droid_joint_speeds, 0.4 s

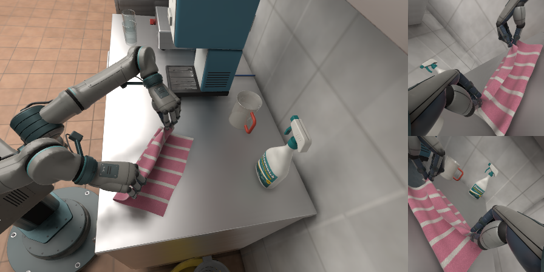R joints 157 -11 61 59 -17 -61 41, 478 248 981, 18 17 -97, 77 59 25, 0, tips 15 47 122, 21 60 122, 4 59 123, -13 53 120, -28 56 107. L joints 152 -8 -86 86 -140 124 49, 419 464 980, 28 -7 -96, -92 26 -29, 0, tips 15 -44 121, 21 -57 122, 4 -56 122, -12 -51 119, -28 -53 107. Torso joints 448. Camera 695 102 1572, -21 55 -81, 83 54 16

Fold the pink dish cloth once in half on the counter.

[-0.01, -0.06, -0.06, -0.04, -0.07, 0.11, 0.00, 1.00, 0.000, 0.000, 0.000, 0.000, 0.000, 0.000, 0.000, 0.000, 0.000, 0.000, 0.000, 0.000, 0.000, 0.000, 0.000, 0.02, 0.01, 0.01, 0.00, -0.03, 0.01, -0.02, 1.00, 0.000, 0.000, 0.000, 0.000, 0.000, 0.000, 0.000, 0.000, 0.000, 0.000, 0.000, 0.000, 0.000, 0.000, 0.000, 0.000]
